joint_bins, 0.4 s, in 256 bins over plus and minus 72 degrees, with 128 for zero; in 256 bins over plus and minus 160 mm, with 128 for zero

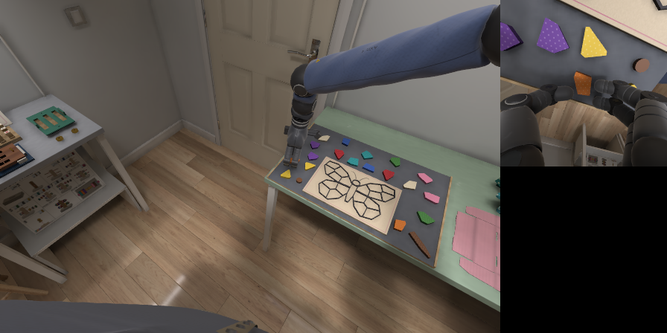R joints 103 -2 -127 82 -54 18 -11, 794 155 28, 0 1 -100, -99 -12 0, 31, tips 0 -27 159, 15 26 160, -15 26 160. Torso joints 680. Camera 129 32 713, 60 29 -75, 43 -90 0

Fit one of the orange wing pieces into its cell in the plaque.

127 128 128 128 128 127 128 51 128 128 128 128 128 128 128 128 128 128
